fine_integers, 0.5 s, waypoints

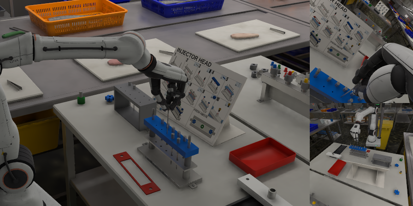R 557 -162 1105, 11 -4 -99, 98 -17 12, 0, tips 21 55 176, 34 75 178, 9 75 177, -14 60 82, -31 58 74. Base. Camera -425 -1088 1811, 62 63 -46, 72 -69 4
55725,-16181,110548,23186,19536,900,0,2119,5506,17631,3407,7513,17787,869,7546,17741,-1401,5976,8182,-3053,5811,7430,0,0,0

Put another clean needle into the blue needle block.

55739,-16143,105849,23195,19540,909,14,2167,6178,17440,3295,7174,17727,873,7279,17633,-1420,5941,8193,-2989,5781,7508,0,-14,0
